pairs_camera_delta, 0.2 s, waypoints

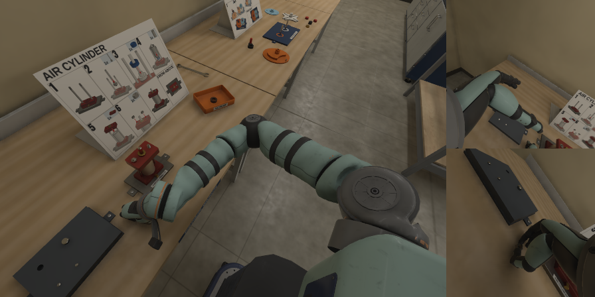R -237 203 567, -10 58 81, -97 -23 4, 4, tips 14 27 91, 15 49 92, 5 36 62. L -287 127 176, -11 -49 87, 96 -27 -3, 81, tips 13 10 103, 18 -89 104, 3 -89 105. Base. Camera 596, 10 -58 -81

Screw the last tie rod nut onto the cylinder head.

R: position x=+1 y=-7 z=-9 rotation rx=+0.0 ry=+0.1 rz=+0.0 grip=-4 thumb thumb_x=+1 thumb_y=+3 thumb_z=-3 index index_x=+1 index_y=-3 index_z=-3 middle middle_x=+0 middle_y=+0 middle_z=-2 | L: position x=+0 y=+0 z=+0 rotation rx=-0.1 ry=-0.1 rz=+0.0 | base forward=+0 left=+0 turn_left=+0.0
